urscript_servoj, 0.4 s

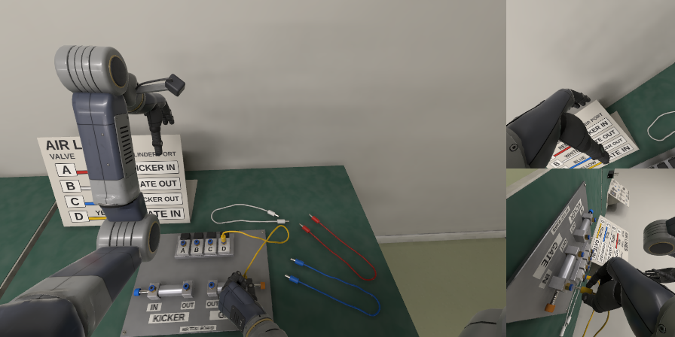R joints -31 -32 -31 118 -62 -40 -10, 285 11 96, 78 -22 -59, 29 96 3, 2, tips 16 34 125, 16 59 126, 7 44 68, -10 42 60, -21 41 54. L joints 3 58 -4 95 4 -115 3, 560 194 343, 0 0 -100, -100 0 0, 96, tips 15 12 123, 21 -106 124, 4 -106 125, -13 -107 122, -28 -104 102. Torso joints 685. Base. Camera 112 -4 696, 68 -3 -74, -5 -100 0
servoj([-0.5418, -0.5588, -0.5465, 2.0539, -1.0885, -0.7028, -0.1800]) # right
rq_move(250) # right
set_thumb([0.016, 0.034, 0.125]) # right
set_index([0.016, 0.059, 0.126]) # right
set_middle([0.007, 0.044, 0.068]) # right
set_ring([-0.010, 0.042, 0.060]) # right
set_little([-0.021, 0.041, 0.054]) # right
servoj([0.0543, 1.0036, -0.0773, 1.6542, 0.0656, -2.0093, 0.0566]) # left
rq_move(0) # left
set_thumb([0.015, 0.012, 0.123]) # left
set_index([0.021, -0.106, 0.124]) # left
set_middle([0.004, -0.106, 0.125]) # left
set_ring([-0.013, -0.107, 0.122]) # left
set_little([-0.028, -0.104, 0.102]) # left
set_torso([0.685])
set_base([0.000, 0.000, 0.0000])

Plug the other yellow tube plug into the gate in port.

servoj([-0.5355, -0.5731, -0.5575, 2.0113, -1.2294, -0.6741, -0.0839]) # right
rq_move(255) # right
set_thumb([0.016, 0.039, 0.123]) # right
set_index([0.017, 0.054, 0.124]) # right
set_base([0.000, 0.000, -0.0005])
